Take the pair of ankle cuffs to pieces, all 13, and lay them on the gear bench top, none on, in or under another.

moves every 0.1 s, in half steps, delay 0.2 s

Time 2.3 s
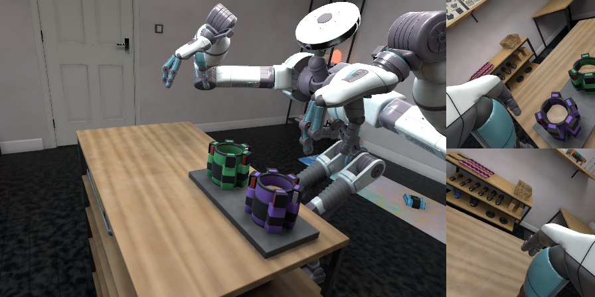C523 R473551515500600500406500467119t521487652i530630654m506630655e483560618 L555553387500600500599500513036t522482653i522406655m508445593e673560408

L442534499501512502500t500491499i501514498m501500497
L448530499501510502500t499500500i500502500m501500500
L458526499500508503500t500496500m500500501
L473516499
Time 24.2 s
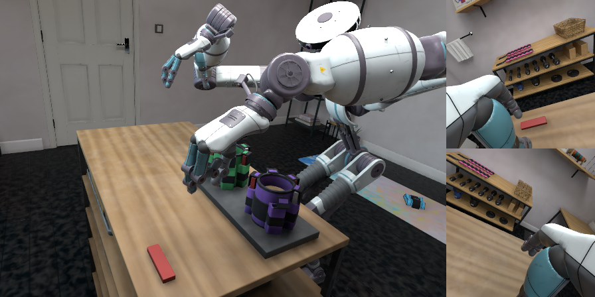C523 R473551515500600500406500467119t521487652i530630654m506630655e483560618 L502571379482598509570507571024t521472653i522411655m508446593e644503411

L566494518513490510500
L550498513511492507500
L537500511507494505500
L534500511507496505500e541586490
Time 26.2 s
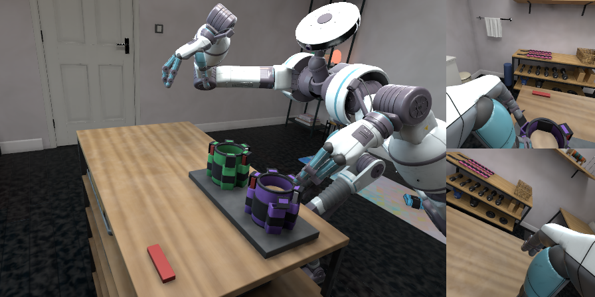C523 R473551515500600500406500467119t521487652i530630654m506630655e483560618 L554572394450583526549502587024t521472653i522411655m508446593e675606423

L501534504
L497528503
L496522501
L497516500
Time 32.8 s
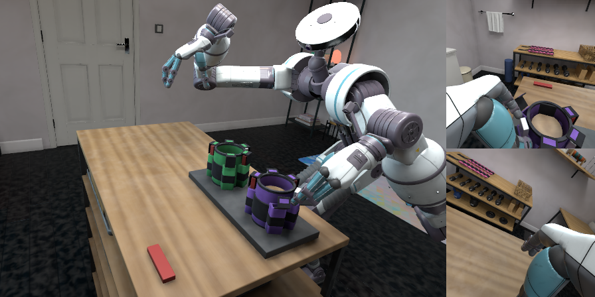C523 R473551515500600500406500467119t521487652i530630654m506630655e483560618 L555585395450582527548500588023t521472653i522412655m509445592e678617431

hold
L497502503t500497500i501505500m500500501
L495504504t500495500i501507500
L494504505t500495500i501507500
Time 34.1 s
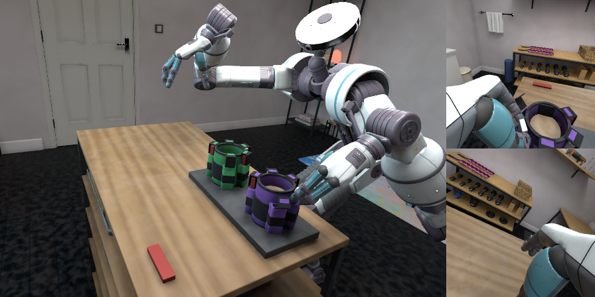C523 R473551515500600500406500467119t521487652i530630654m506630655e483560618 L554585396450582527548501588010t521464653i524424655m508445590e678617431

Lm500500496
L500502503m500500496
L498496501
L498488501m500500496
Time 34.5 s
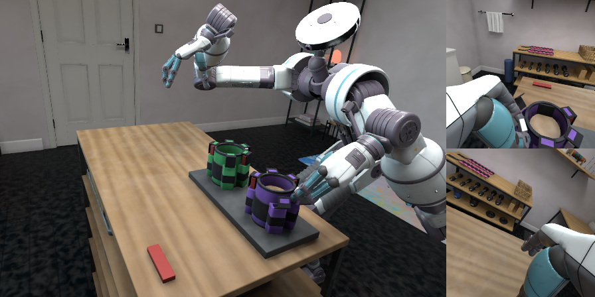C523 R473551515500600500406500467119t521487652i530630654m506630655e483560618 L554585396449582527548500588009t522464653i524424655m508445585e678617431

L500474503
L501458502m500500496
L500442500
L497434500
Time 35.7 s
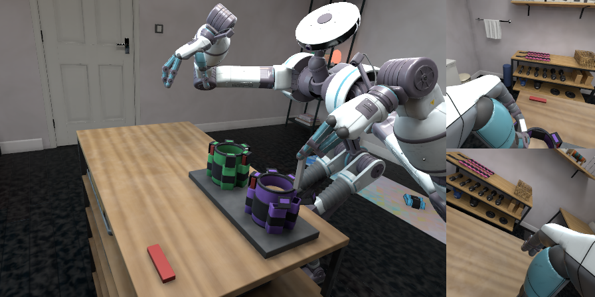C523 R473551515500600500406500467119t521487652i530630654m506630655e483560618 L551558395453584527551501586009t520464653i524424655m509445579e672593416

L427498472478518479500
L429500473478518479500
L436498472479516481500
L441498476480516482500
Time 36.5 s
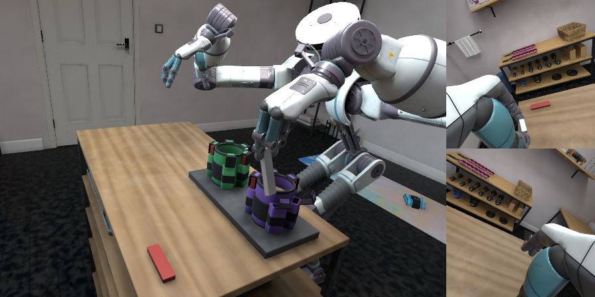C523 R473551515500600500406500467119t521487652i530630654m506630655e483560618 L525556384487599508573504569010t521464653i524424655m509444579e662521408

L438550475484514487500
L441564476487512490500
L441570476488510492500
L440570474490508490500
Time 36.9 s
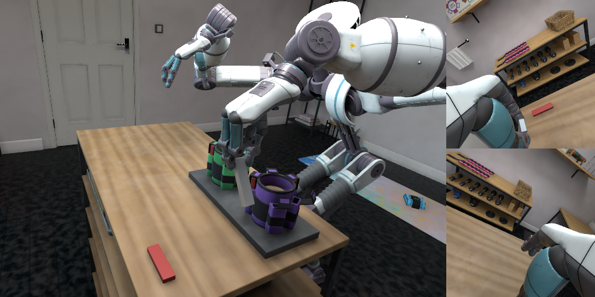C523 R472551515500600500406500467119t521487652i530630654m506630655e483560618 L513561379498600498579503561010t521464653i524424655m509444579e650510409

L440570477490508490500
L444572479489510493500
L452572482491508495500
L465568485493506495500
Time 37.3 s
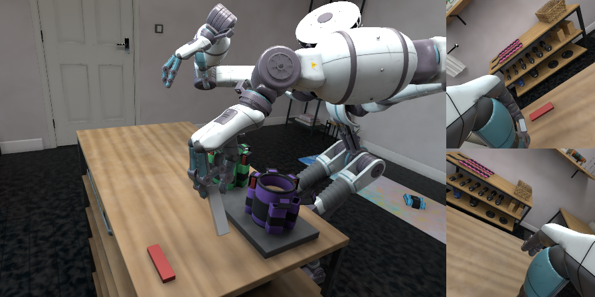C523 R472551515500600500406500467119t521487652i530630654m506630655e483560618 L499577373506599490584500555010t521464653i524424655m509444579e628504411

L478560492495504497500
L490554498
L495548507
L495542512
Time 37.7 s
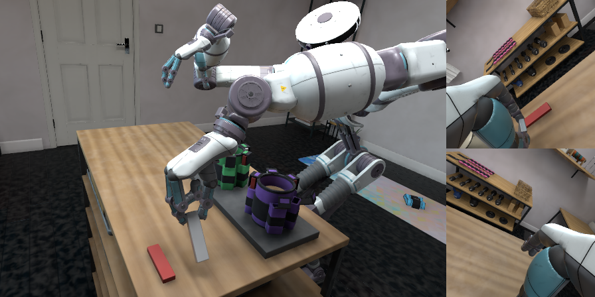C523 R472551515500600500406500467119t521487652i530630654m506630655e483560618 L492590371509599486586500552010t521464653i524424655m509444579e619506411

L490532516t505477493i504523492
L488528520
L488526523
L489528522
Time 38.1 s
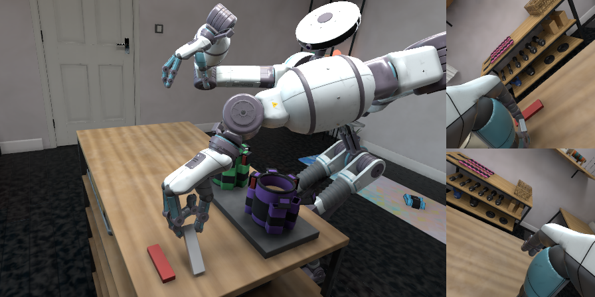C523 R473551515500600500406500467119t521487652i530630654m506630655e483560618 L491598373509599485586500552010t521464653i524424655m509444579e617507411

L491530518
L491532515
L492532512
L492530509
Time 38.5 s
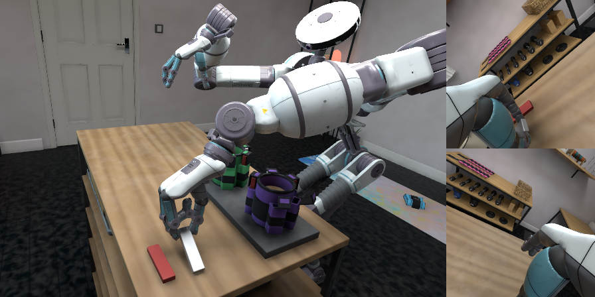C523 R473551515500600500406500467119t521487652i530630654m506630655e483560618 L489604377509598485586500552008t523463653i524425655m509444579e612508412

L495524507
L498516504
L501508502t501479493
hold
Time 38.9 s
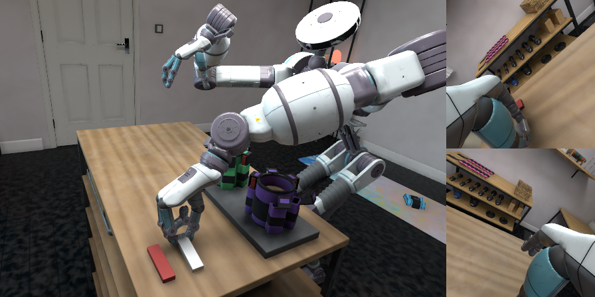C523 R472551515500600500406500467119t521487652i530630654m506630655e483560618 L487610379509599485586500552005t524461652i524427654m509444579e610509412

hold
Lt501483495i503517494
L500502500t501485496i502515495
Lt501487496i502513495
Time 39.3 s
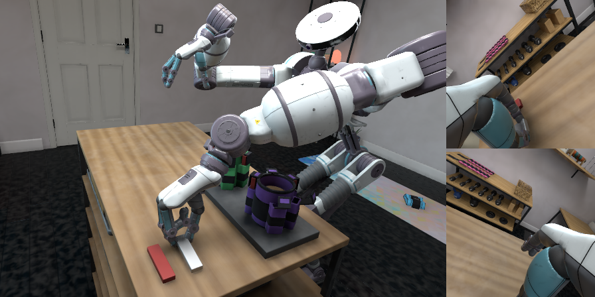C523 R473551515500600500406500467119t521487652i530630654m506630655e483560618 L487610379508599485586500552005t523461652i524427654m509444579e610509412

Lt501493498i501507498
Lt500499500i500501500
Lt501500500i500499500
Lt501500500
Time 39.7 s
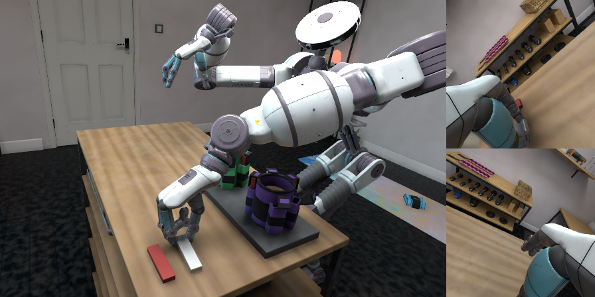C523 R473551515500600500406500467119t521487652i530630654m506630655e483560618 L487610379508599485586500552006t522462653i524427654m509444579e610510412

Li500499500
Lt500500499i500498500
Lt500503499i499494500
Lt499508500i498487500m500502504
Lt499510500i498485500m500501504
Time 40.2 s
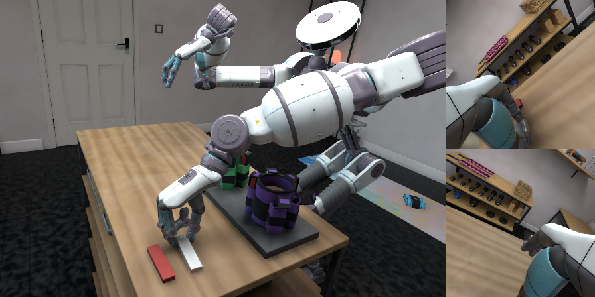C523 R473551515500600500406500467119t521487652i530630654m506630655e483560618 L487611379508599485586500552009t523464652i524425654m509444579e610510412

Lt499506501i498487501m500501509
Lt500501501i499491501m500500508
Lt500498501m500500508
Lt500497500i500498500m500500506
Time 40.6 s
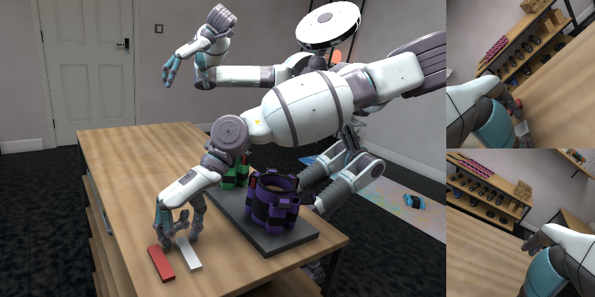C523 R473551515500600500406500467119t521487652i530630654m506630655e483560618 L487611379508599485586500552024t521473653i522411654m509446585e610510412

Lt500497500i500498500
Lt501490498i501509499m499500500
Lt501483496i502518497m500500496
Lt502477494i503525495
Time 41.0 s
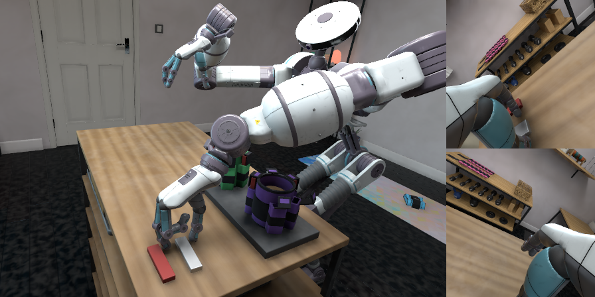C523 R473551515500600500406500467119t521487652i530630654m506630655e483560618 L487611379509599485586500552023t521470653i522408655m509446592e610510412

Lt501486496i502517496m501500496
Lt500492498i501508498m500500496
Lt500499500i500501500m500500496
Lt499506502i499494501m500500496
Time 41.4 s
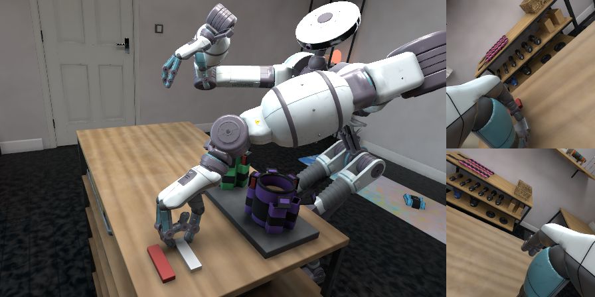C523 R473551515500600500406500467119t521487652i530630654m506630655e483560618 L487611379509599485586500552007t522460651i523419653m509446587e610510412

Lm500499497
Lm500500501
L500498500t501500500i500499500
L502492499t500497499i500502500m500501501
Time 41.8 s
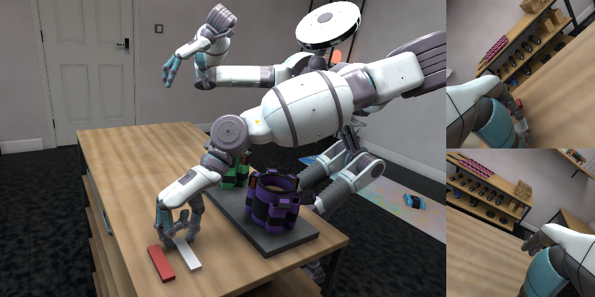C523 R473551515500600500406500467119t521487652i530630654m506630655e483560618 L487611379509599485586500552015t521465653i522414654m509445583e610510412

L502478499500502500500t500500499i500501500m500500501
L504464502497504500500t500507500i500496500m500500503
L507450505496510501500t500509500i499495500m500501504
L510440510496518501500t500508501m500501505
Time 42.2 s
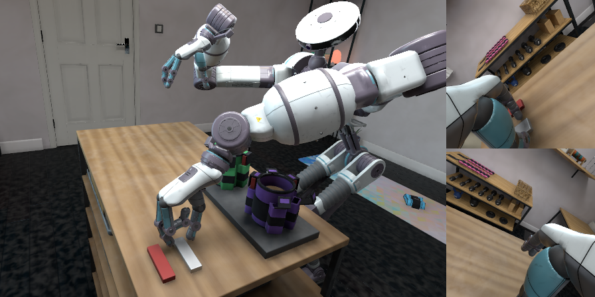C523 R472551514500600500406500467119t521487652i530630654m506630655e483560618 L488607379508598485586501550015t521465652i523414654m509446585e612508412

L517434512493524501500i500499500m500500505
L526434512491530502500m500500503
L532438517491532502500m500499502
L539442519491534502500m500499501e582520487
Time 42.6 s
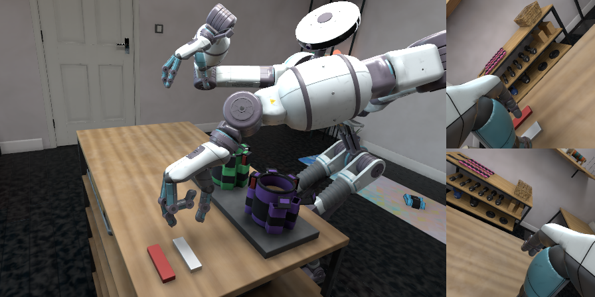C523 R472551515500600500406500467119t521487652i530630654m506630655e483560618 L491593381504597478593504535024t521473653i522410654m509447591e623506411

L542446520491534502500m500499501
L544450519491534502500
L542450520491534502500
L545452523490536500500
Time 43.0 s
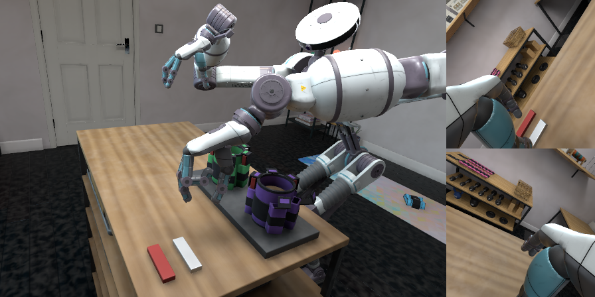C523 R473551515500600500406500467119t521487652i530630654m506630655e483560618 L499582385496596471599508511025t521473653i522410654m509446592e640511408

L546456524490536500500
L549462525491534502500
L553472524491534502500
L557482526491534502500
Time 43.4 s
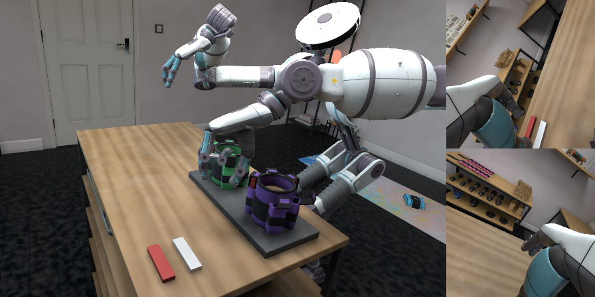C523 R473551515500600500406500467119t521487652i530630654m506630655e483560618 L507573389487593466599509488025t521473653i522410654m509446592e651517407

L561488527491534502500
L563492529490534500500
L561494530492534499500
L561496530492536499500
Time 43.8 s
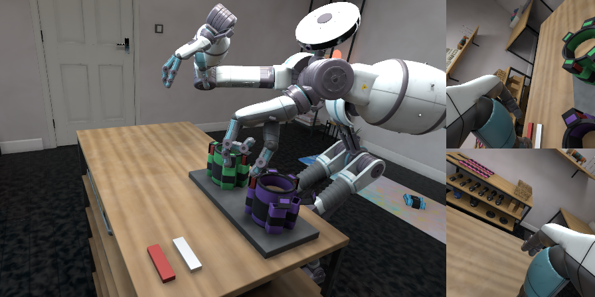C523 R473551515500600500406500467119t521487652i530630654m506630655e483560618 L520568395475589463591510461025t521473653i522410654m509446592e667541406

L563496529492536499500
L566500526490534500500
L567504528490532500500e521594519
L571510530492532499500
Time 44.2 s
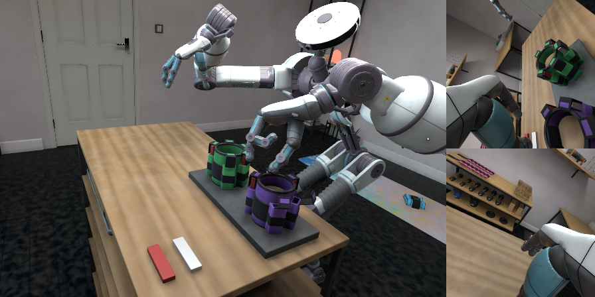C523 R473551515500600500406500467119t521487652i530630654m506630655e483560618 L531567401465587464580507441025t521473653i522410654m509446592e672559407

L574514533492532499500
L576518533493530498500
L571522530493526498500
L557526526496522498500
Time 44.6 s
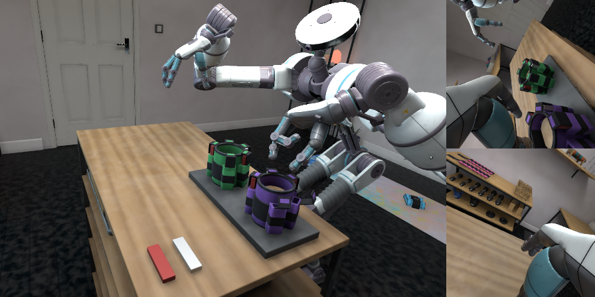C523 R473551515500600500406500467119t521487652i530630654m506630655e483560618 L548569408454583467562503422025t521473653i522410654m509446592e677585414

L538530518497516497500
L520534509497510497500
L507534502
L500534500
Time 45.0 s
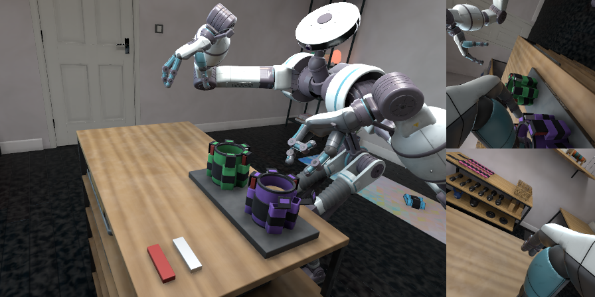C523 R473551515500600500406500467119t521487652i530630654m506630655e483560618 L556575412450581470552500415025t521473653i522410654m509446592e680596419

L497528500502500499500
L497522500
L499514498
hold
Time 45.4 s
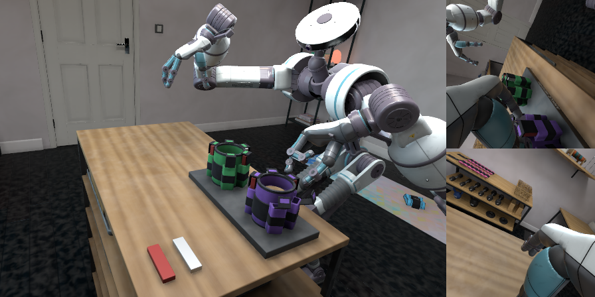C523 R473551515500600500406500467119t521487652i530630654m506630655e483560618 L556580412451582470551500414025t521473653i522410654m509446592e681599421

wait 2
Lt500496500i500502500
Lt500495500i500504500
Lt500495500
Lt500495500i500503500
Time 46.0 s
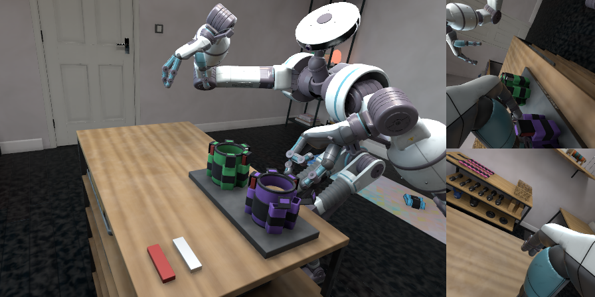C523 R473551515500600500406500467119t521487652i530630654m506630655e483560618 L556582412451582471552500414021t522470653i522412654m509446592e681599422

Lt500496500i500503501
Lt500496500i500503501
Lt500496500i501504500
Lt500496500i501507500
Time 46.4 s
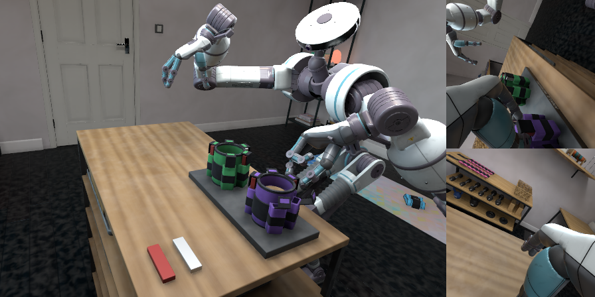C523 R473551515500600500406500467119t521487652i530630654m506630655e483560618 L556582412451582471552500414014t522465653i523415655m509446592e681599422

Lt499496500i500502500
Lt499500500i500502500
Lt500497499i501505498
Lt501493498i501509497m500500496
L500500500t501491497i502512497
Li501511498
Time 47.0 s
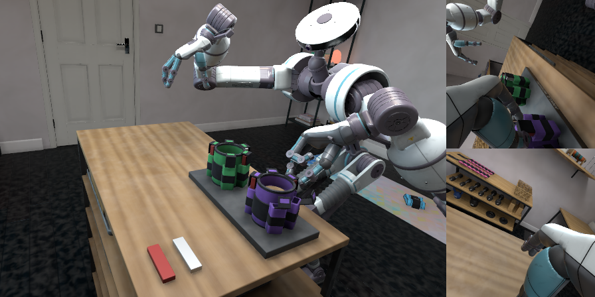C523 R473551515500600500406500467119t521487652i530630654m506630655e483560618 L556582412451582471552500414011t521462653i523417655m509446592e681599422

Lm500500496
Lm500500496
Lm500500496
Lm500500496
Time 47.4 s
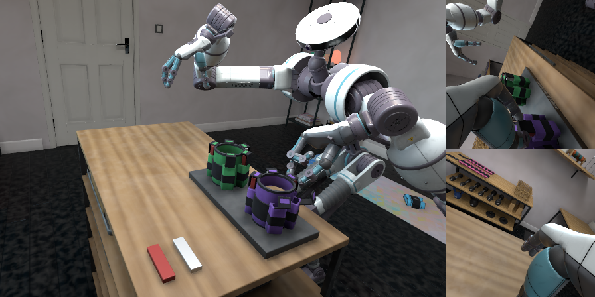C523 R473551515500600500406500467119t521487652i530630654m506630655e483560618 L556582412451582471552500414009t522462653i523418655m509445586e681599422

hold
L503500500m500500496
L504500502
L508500504m500499497
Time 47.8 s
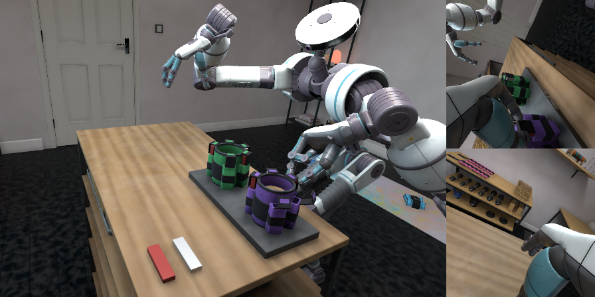C523 R473551515500600500406500467119t521487652i530630654m506630655e483560618 L556582412451582471552500414010t522462653i523418655m509445582e681600422

L512502508
L513504510
L516508510
L516512510
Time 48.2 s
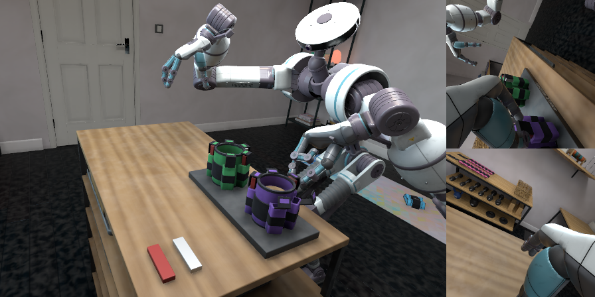C523 R473551515500600500406500467119t521487652i530630654m506630655e483560618 L558582414450582470552500414010t522462653i523419655m509444579e682602423

L515514509
L514516507
L509516505
L505514503t501493499i501508498m500500499
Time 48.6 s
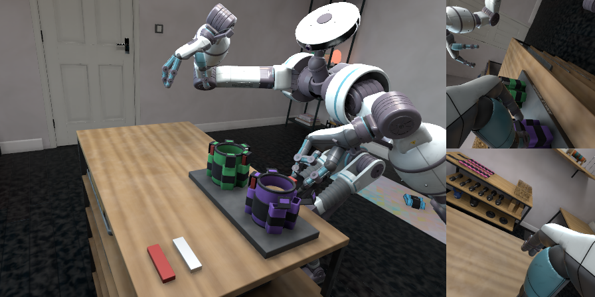C523 R473551515500600500406500467119t521487652i530630654m506630655e483560618 L561585415450582470552500414010t521462653i523419655m509444579e684606426

L504510502t501496499i501505498
L503508500t501497500i501504499m500500502
Lm500501503
Lm500501504
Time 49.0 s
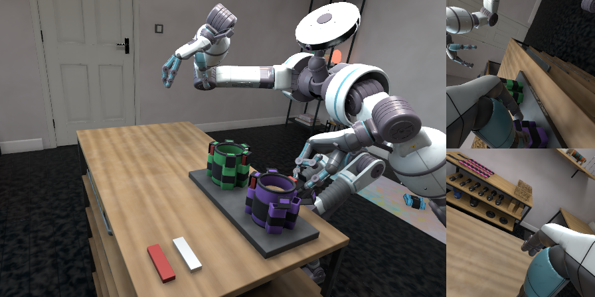C523 R473551515500600500406500467119t521487652i530630654m506630655e483560618 L562587416451582470552500414010t521462653i523418655m509444579e684608428

hold
L500500500
Lt500498499i500503499
Lt500499500i500501500m500500499
Lt500501500i500499500
Li500499500
Lt500501500i500499500
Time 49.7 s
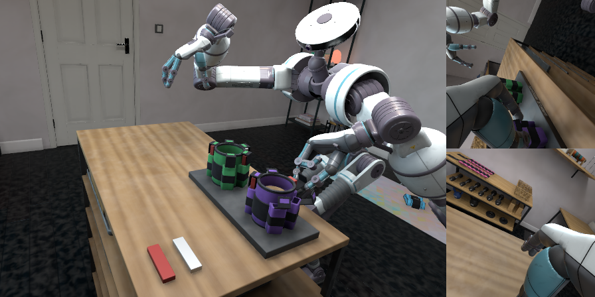C523 R473551515500600500406500467119t521487652i530630654m506630655e483560618 L562587416451582470552500414012t521463653i523417655m509445582e684608428

Lt500502500i500499500
Lt500505500i499495500
Lt500508500i499494500m500500505
Li499496500m500500507
Li500500499m500500508
Lm499500506
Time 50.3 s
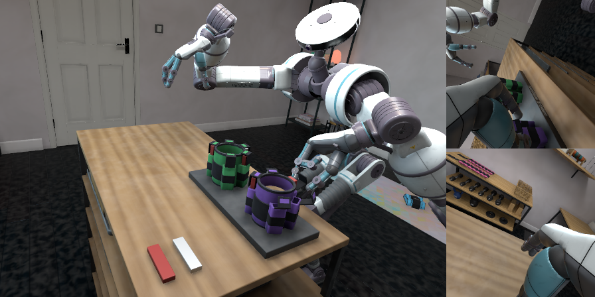C523 R473551515500600500406500467119t521487652i530630654m506630655e483560618 L562587416451582471552500414022t521470653i522411655m509446586e684608428

Lm499500503
Lm500500503
Lm500500502
L496498498
L491498495
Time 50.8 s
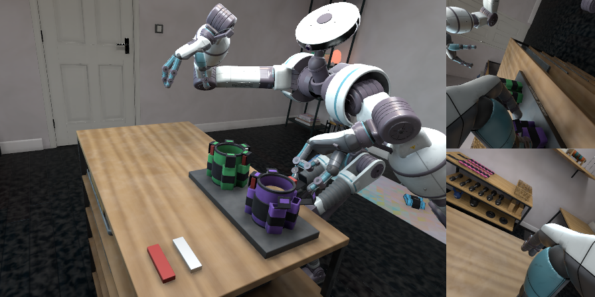C523 R473551515500600500406500467119t521487652i530630654m506630655e483560618 L562587416451582471552500414022t521472653i522412654m509446592e684608428

L485496491
L480496488
L477494485
L476494486
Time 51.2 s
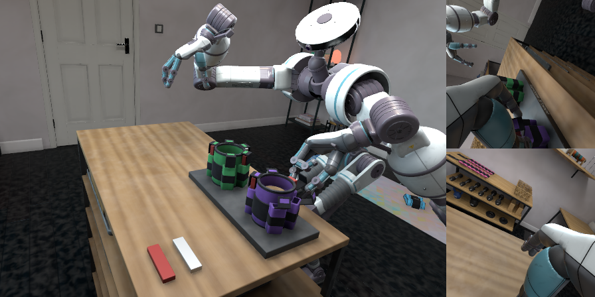C523 R473551515500600500406500467119t521487652i530630654m506630655e483560618 L559587414451582471552500414022t521472653i522412654m508446593e683605426

L477492488
L481494490
L488496492
hold
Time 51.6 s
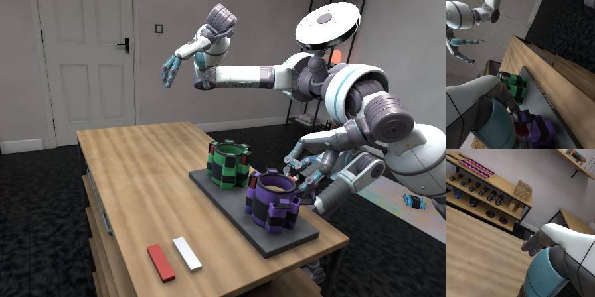C523 R473551515500600500406500467119t521487652i530630654m506630655e483560618 L554585412451582471552500414022t521472653i522412654m508446593e681601422

hold
hold
L499500498t500497500i500501500
L496500495t500495500i500503500
Lt500495500
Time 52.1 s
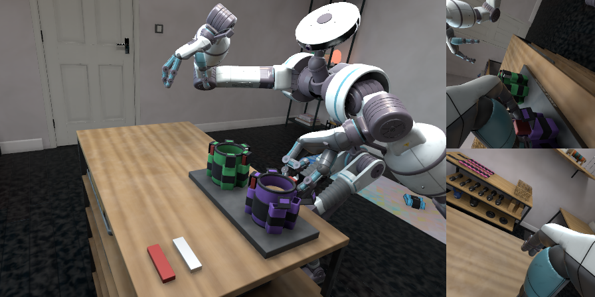C523 R473551515500600500406500467119t521487652i530630654m506630655e483560618 L554585411451582471552500414022t521471653i522412654m508446593e680600422

Lt500496500i500503500
Lt500496500i500503500
Lt500496500i500503500
Lt500496500i500503500
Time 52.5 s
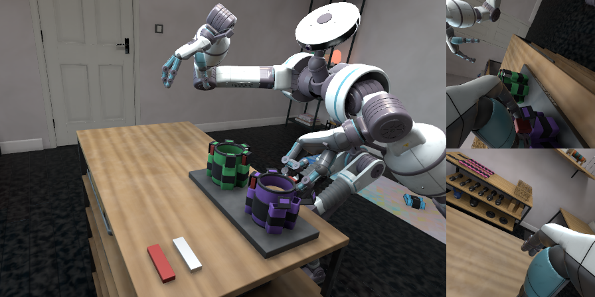C523 R473551515500600500406500467119t521487652i530630654m506630655e483560618 L553585411451582471552500414015t522466653i523415654m508446593e680600421

Lt500496500i501503500
Lt500496500i501504500
Lt500501500i500499500
Lt500493498i500507499m500500499
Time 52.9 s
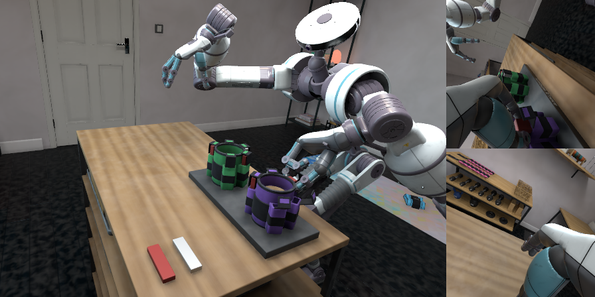C523 R473551515500600500406500467119t521487652i530630654m506630655e483560618 L553585411451582471552500414009t522462654i523418655m508446593e680600422

Lt501484495i502516496m500500496
Lt502477492i503522493
L500496500m500500496
L500488500t502478493i503522493m500500496
L500476500m500500496e500478490
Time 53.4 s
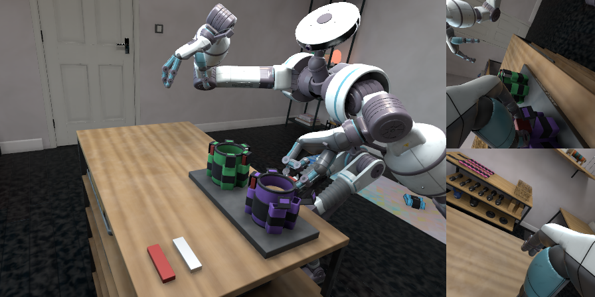C523 R473551515500600500406500467119t521487652i530630654m506630655e483560618 L553585411451582471552500414007t522460653i523420654m509446589e680600421

L500462500m500500496
L503448500m500500496
L503436500
L503432500m500500496
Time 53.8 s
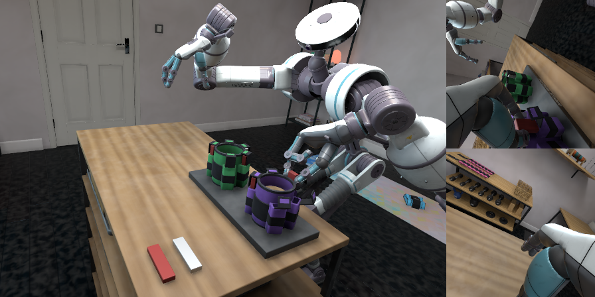C523 R473551515500600500406500467119t521487652i530630654m506630655e483560618 L553578410451582471552500414007t522460653i523420654m509446584e679595419

L500430500
L497432500
L494436499502498499500m500499498
L483448498504492499500
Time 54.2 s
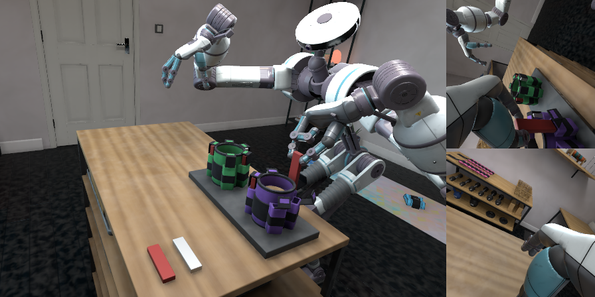C523 R473551515500600500406500467119t521487652i530630654m506630655e483560618 L553564410451582471552500414007t522460653i523420654m509446580e677585414

L471462496509484498500
L457480491513478497500
L448490491516472497500
L443496490517468499500
